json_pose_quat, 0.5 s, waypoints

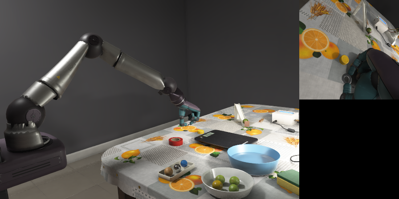R 717 -134 802, 3 -1 -100, 98 -22 3, 11, tips 16 25 107, 18 58 108, 6 44 67, -10 41 60, -21 40 54. Camera -173 -883 1151, 65 74 -18, 74 -67 -6
{"arm": {"position": [0.717, -0.134, 0.802], "rotation": [0.013, 0.780, 0.626, 0.008], "gripper": 0.011, "thumb": [0.016, 0.025, 0.107], "index": [0.018, 0.058, 0.108], "middle": [0.006, 0.044, 0.067], "ring": [-0.010, 0.041, 0.060], "little": [-0.021, 0.040, 0.054]}}

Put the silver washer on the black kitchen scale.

{"arm": {"position": [0.779, -0.318, 0.796], "rotation": [0.048, 0.848, 0.528, 0.028], "gripper": 0.009, "thumb": [0.016, 0.026, 0.106], "index": [0.019, 0.055, 0.107], "ring": [-0.010, 0.041, 0.059]}}
